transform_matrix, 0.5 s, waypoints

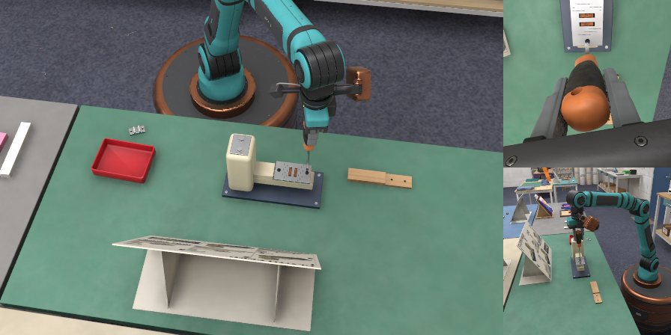R 726 359 252, 0 -1 -100, -98 -19 0, 33. Camera 1518 351 1295, -54 -9 -83, -14 99 -2
matrix: 0.187 -0.982 -0.003 0.726 -0.982 -0.187 -0.006 0.359 0.005 0.004 -1.000 0.252; gripper: 0.033

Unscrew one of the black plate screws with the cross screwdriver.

matrix: -0.841 -0.542 0.004 0.723 -0.542 0.841 -0.002 0.360 -0.002 -0.004 -1.000 0.252; gripper: 0.024
